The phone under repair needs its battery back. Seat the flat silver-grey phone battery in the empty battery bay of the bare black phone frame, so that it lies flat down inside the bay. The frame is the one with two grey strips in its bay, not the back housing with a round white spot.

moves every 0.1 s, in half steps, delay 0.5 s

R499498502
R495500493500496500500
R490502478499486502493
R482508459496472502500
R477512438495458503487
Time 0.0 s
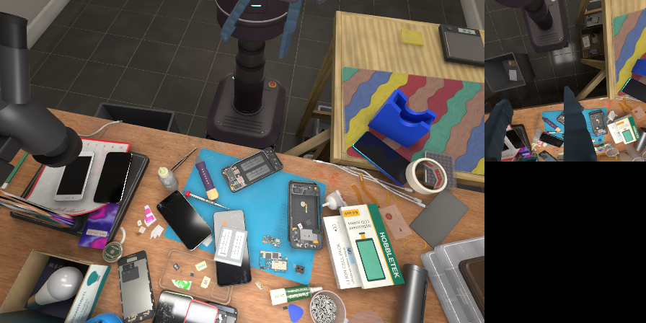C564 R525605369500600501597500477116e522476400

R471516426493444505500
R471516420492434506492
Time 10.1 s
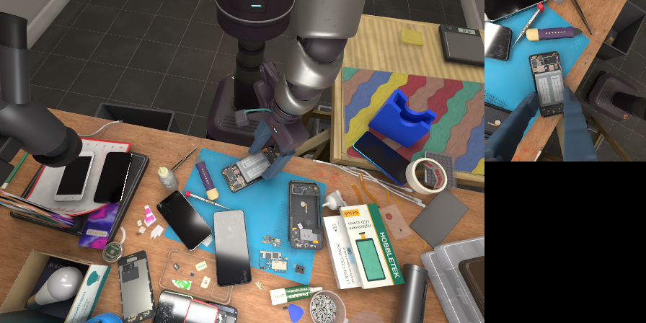C564 R513651328476597501457488589061e530527363

R500498503
hold
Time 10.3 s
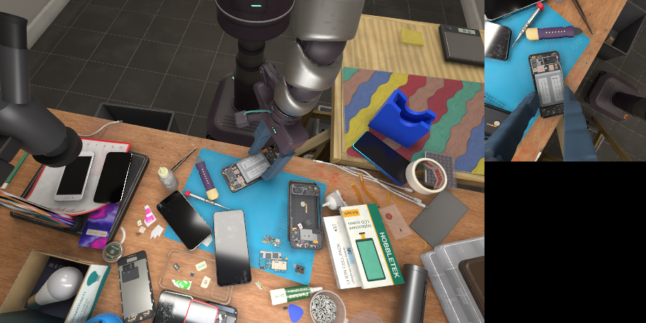C564 R513651327476597501457488590061e530528363

hold
R499496502500500500514
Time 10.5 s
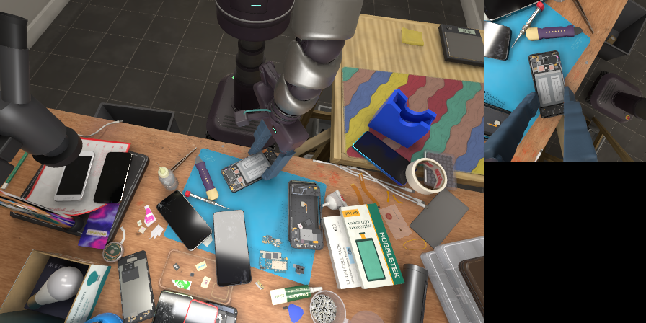C564 R513651328476597500457489590061e530527363

R499496502500500500506
hold
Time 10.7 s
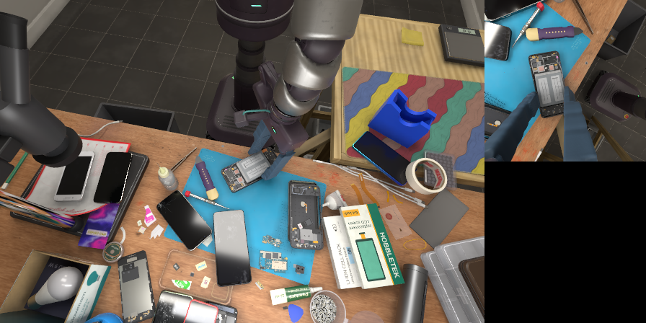C564 R513651327476597501457488590061e529527363

hold
R499492502
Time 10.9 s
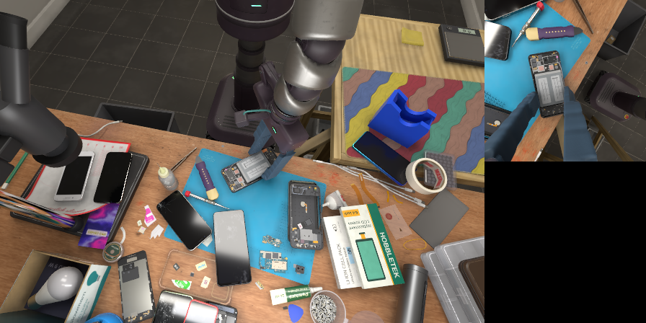C564 R513651327476597501457488590061e530527363

R499482502
R499470504500500500507
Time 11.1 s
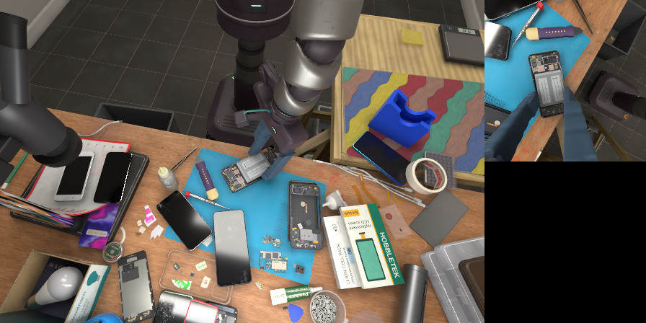C564 R513651327476597501457488590063e530527363

R499456504
R500440506500500500524
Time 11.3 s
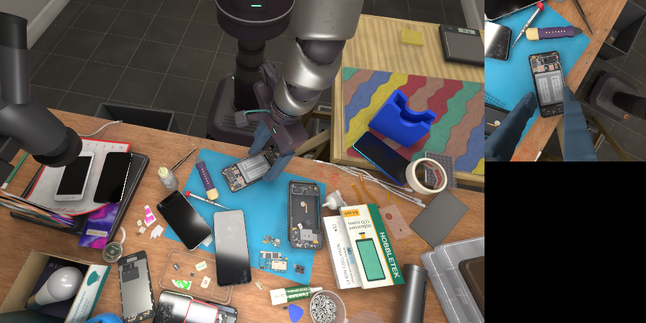C564 R513651327476597501457488590067e530527363

R501428508
R501426514502500501525
